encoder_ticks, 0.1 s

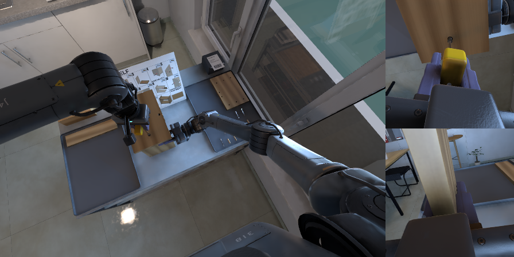R joints 36 14 -71 42 -36 58 10, 460 43 196, 1 100 1, 100 -1 -1, 20. L joints 107 17 -112 101 -71 13 150, 462 62 422, 0 0 -100, -40 -92 0, 26. Torso joints 661. Base. Camera 209 -21 966, 30 -13 -94, -40 -92 0
2463,2209,1242,2523,1640,2712,2163,20,3269,2245,776,3201,1244,2194,3751,26,661,0,0,2048

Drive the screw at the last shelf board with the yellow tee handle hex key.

2465,2210,1240,2525,1638,2707,2165,0,3266,2244,777,3199,1243,2192,3758,0,661,0,0,2048
